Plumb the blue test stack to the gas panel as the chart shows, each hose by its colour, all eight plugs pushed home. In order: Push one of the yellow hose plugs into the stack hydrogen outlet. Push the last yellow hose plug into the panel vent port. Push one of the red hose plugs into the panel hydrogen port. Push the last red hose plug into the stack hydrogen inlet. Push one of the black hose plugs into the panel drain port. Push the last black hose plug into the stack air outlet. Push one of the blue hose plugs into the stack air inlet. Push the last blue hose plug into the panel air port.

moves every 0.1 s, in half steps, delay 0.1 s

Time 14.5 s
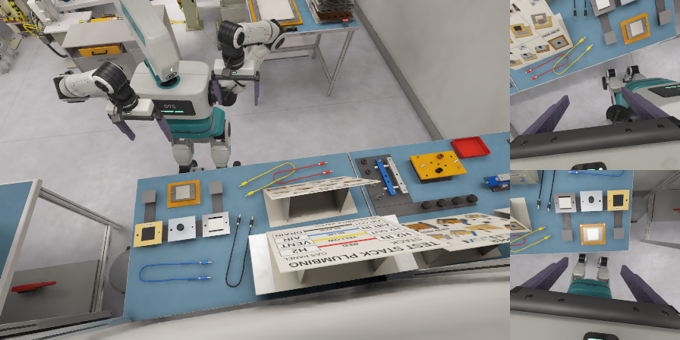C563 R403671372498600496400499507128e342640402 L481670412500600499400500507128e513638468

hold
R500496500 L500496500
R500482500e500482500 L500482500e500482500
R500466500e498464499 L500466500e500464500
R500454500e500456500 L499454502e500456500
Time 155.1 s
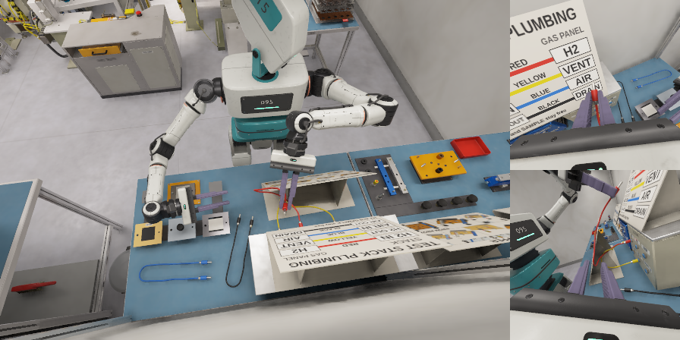C563 R468708330594520526513551415028e396709384 L522679307490568428401501515014e597646379

L534496481498480499500
L518498491498488499500
L504500498
hold
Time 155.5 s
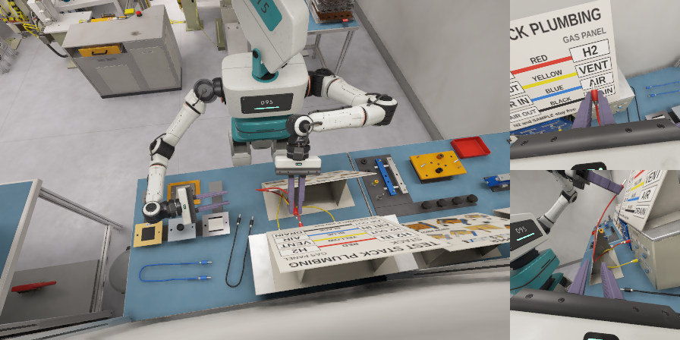C563 R468708330594520526513551415028e396709384 L528678304500567426400502502014e596645379

hold
hold
L498492490497500500500
L498482480494498501500
L496474471492496501500
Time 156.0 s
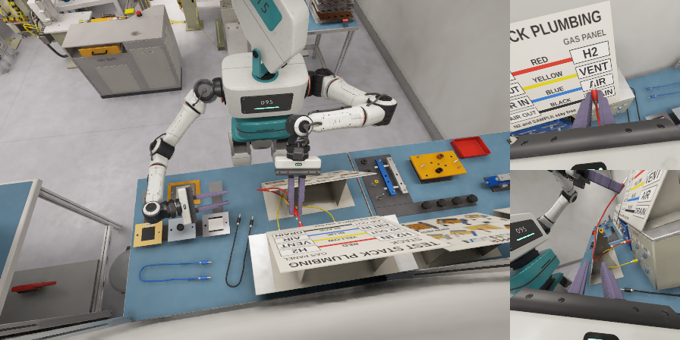C563 R468708330594520526513551415028e396709384 L528677303500566425400502501014e596645378

L495466462490496500500
L495464459490496500500e477486497
L494464457487496500500
L494464457486494501500
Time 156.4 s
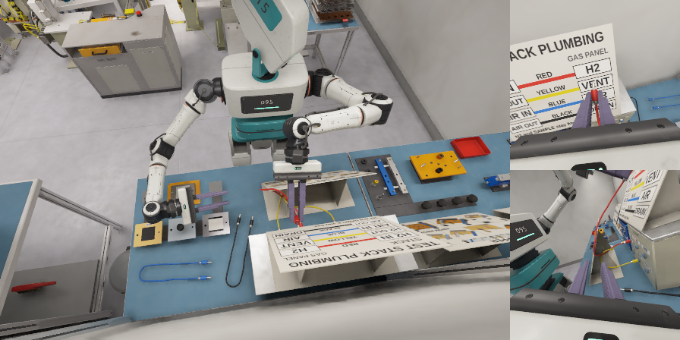C563 R468708330594520526513551415028e396709384 L527670295503561421400502498014e592643377

L495464459487494500500
L495470468490496500500
L498478477493498499500
L502488488
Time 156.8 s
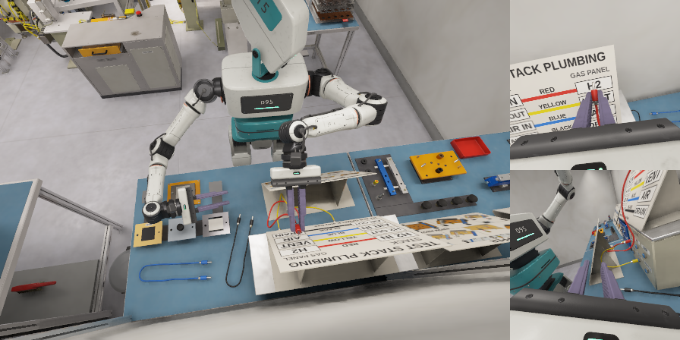C563 R468708330594520526513551415028e396709384 L526663286506554416400501494014e586642376

L500496497
L500500500499500502500
hold
L500500500
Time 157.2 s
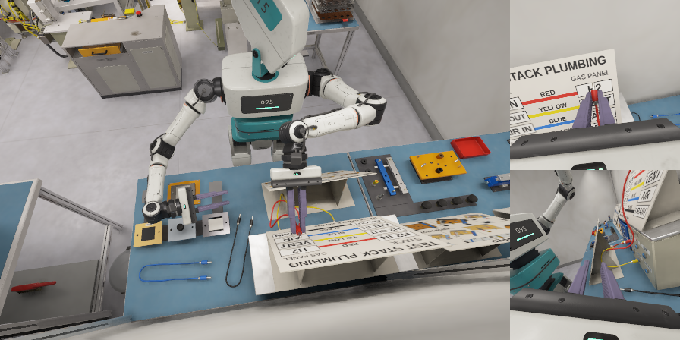C563 R468708330594520526513551415028e396709384 L526662286506553416400501494014e586641376

hold
L500500500
L512502502501498498500
L527504504503494500500
L545508508503490500500e522496511
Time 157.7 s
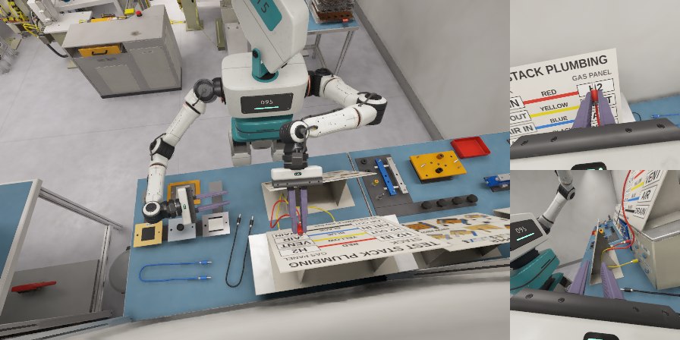C563 R468708330594520526513551415028e396709384 L528662286507554416400501493014e586642376

L559510513503486500500
L568510515503484500500
L569510513503484500500
L568512515504484501500
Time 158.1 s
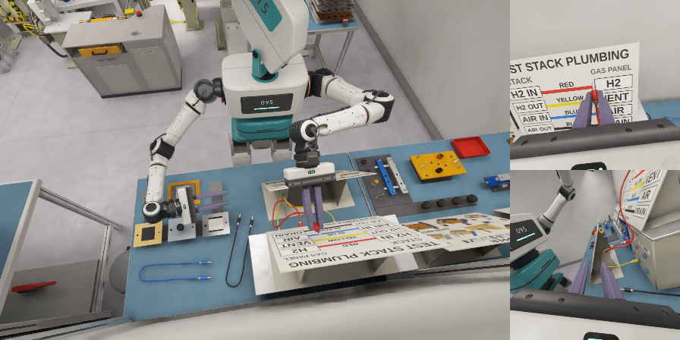C563 R468708330594520526513551415028e396709384 L541664289515555418402501482014e592642379

L567514516506486502500e539502516
L563518521506492502500
L559522523505496504500
L558526524506498505500
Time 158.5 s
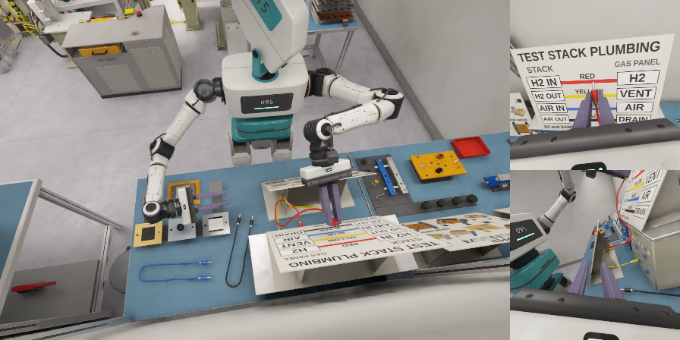C563 R468708330594520526513551415028e396709384 L555668293521558421403500475014e601643382

L555528524508498506500
L556528526508498506500e549516532
L556526526508498506500
L555526524508500506500
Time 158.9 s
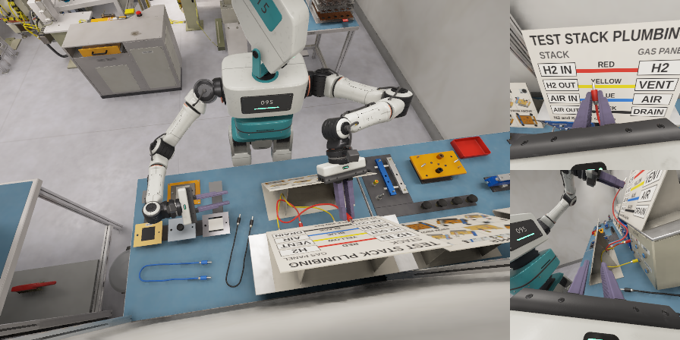C563 R468708330594520526513551415028e396709384 L567674299519563424404497473014e613647389

L552530525508500506500
L549536525508502509500
L547540525510504510500
L544542526510508510500
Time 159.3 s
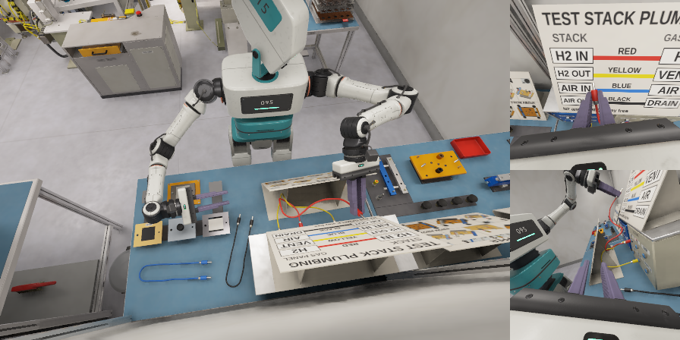C563 R468708330594520526513551415028e396709384 L578681305514568428404492474014e623653397

L541544526511508512500
L541544526510508513500e538524552
L542544527510508513500
L541544529511508512500
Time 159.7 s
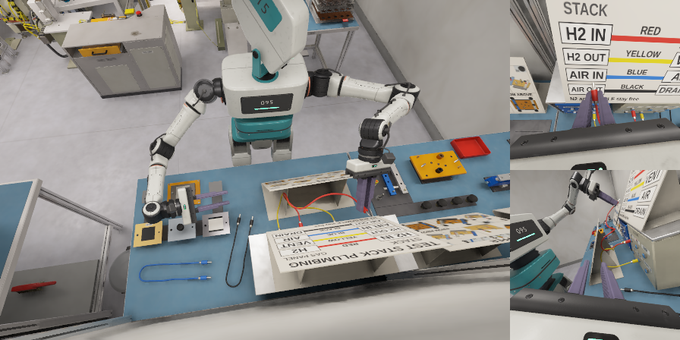C563 R468708330594520526513551415028e396709384 L587691311503574432403485479014e632660407

L540544527511508512500
L535536521510508510500
L527526514506506508500
L514514509
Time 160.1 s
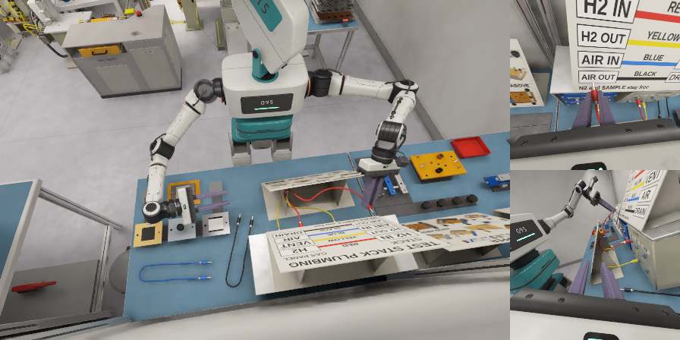C563 R468708330594520526513551415028e396709384 L595699316492578438404478484014e638665417

L505506504
hold
hold
L503508503503502503500
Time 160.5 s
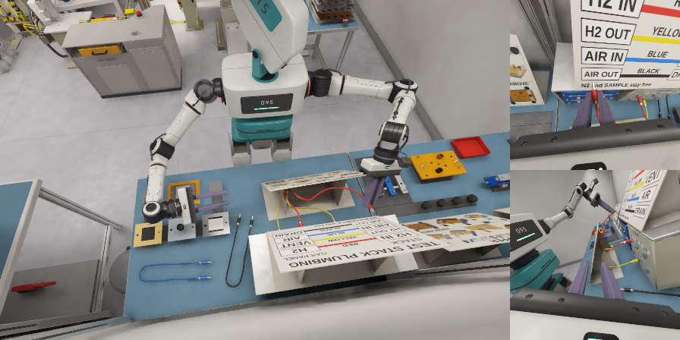C563 R468708330594520526513551415028e396709384 L596701317491578439404477484014e639666420

L508518506506504508500
L513530513508508512500
L516538518510510513500
L518542520513510513500
